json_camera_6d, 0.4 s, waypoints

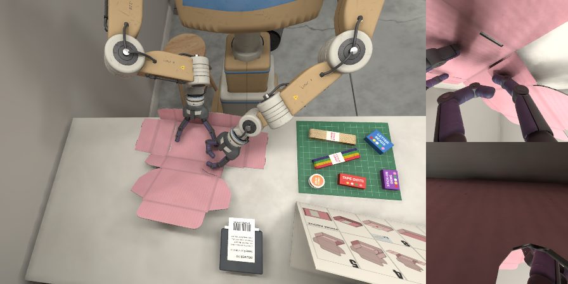R -62 -3 826, -2 88 47, 97 12 -20, 126, tips 0 -75 146, 0 74 146. L -12 73 770, -53 55 65, 49 82 -29, 0, tips 0 -1 146, 0 -11 108. Base. Camera 1573, -15 -34 -93
{"right": {"position": [-0.062, -0.003, 0.826], "rotation": [0.233, -0.458, 0.858, 0.972, 0.124, -0.198], "gripper": 0.126, "thumb": [0.000, -0.075, 0.146], "index": [0.000, 0.074, 0.146]}, "left": {"position": [-0.012, 0.073, 0.770], "rotation": [0.694, -0.159, 0.703, 0.486, 0.823, -0.294], "gripper": 0.000, "thumb": [0.000, -0.001, 0.146], "index": [0.000, -0.011, 0.108]}, "base": [0.000, 0.000, 0.000]}

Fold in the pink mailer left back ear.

{"right": {"position": [-0.061, -0.003, 0.836], "rotation": [0.233, -0.472, 0.850, 0.972, 0.128, -0.195], "gripper": 0.118, "thumb": [0.000, -0.064, 0.150], "index": [0.000, 0.060, 0.151]}, "left": {"position": [-0.006, 0.067, 0.766], "rotation": [0.694, -0.158, 0.702, 0.486, 0.822, -0.295], "gripper": 0.000, "thumb": [0.000, 0.001, 0.146], "index": [0.000, -0.010, 0.108]}, "base": [0.000, 0.000, 0.000]}
